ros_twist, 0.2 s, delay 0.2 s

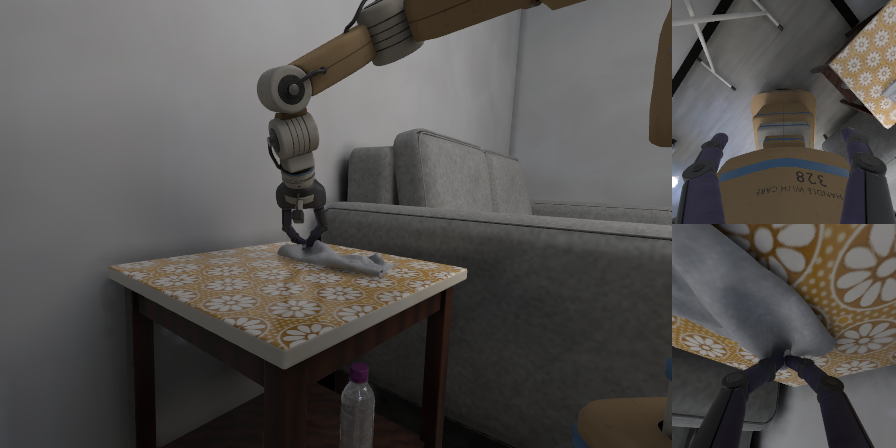R 377 -641 532, -11 -55 -82, 99 -12 -5, 0, tips 0 -7 148, 0 8 149. L 284 -10 919, 0 0 -100, 0 -100 0, 126, tips 0 75 146, 0 -74 147. Camera 386 98 650, -9 -99 -11, -100 9 3

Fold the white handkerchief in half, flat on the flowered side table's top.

right_twist: {linear: {x: -0.001, y: 0.002, z: -0.001}, angular: {x: 0.00, y: 0.00, z: 0.00}}
right_gripper: {position: 0.000}
right_thumb: {thumb_x: 0.000, thumb_y: -0.026, thumb_z: 0.004}
right_index: {index_x: 0.000, index_y: 0.026, index_z: 0.010}
left_twist: {linear: {x: 0.000, y: 0.000, z: 0.000}, angular: {x: 0.00, y: 0.00, z: 0.00}}
left_gripper: {position: 0.126}
left_thumb: {thumb_x: 0.000, thumb_y: 0.000, thumb_z: 0.000}
left_index: {index_x: 0.000, index_y: 0.000, index_z: 0.000}
